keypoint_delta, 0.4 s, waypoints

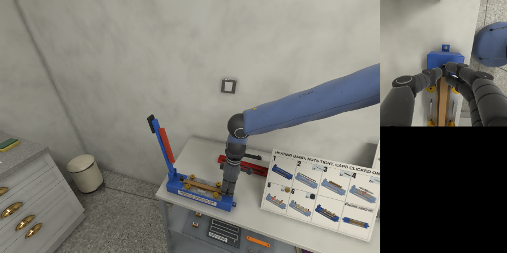R 178 660 484, 0 100 0, -34 0 -94, 6, tips 0 -14 177, 15 13 179, -15 15 178. Camera 763, 0 54 84, 100 0 0

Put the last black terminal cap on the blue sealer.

R500505500498501494502501505t500518491i500485494m500486495
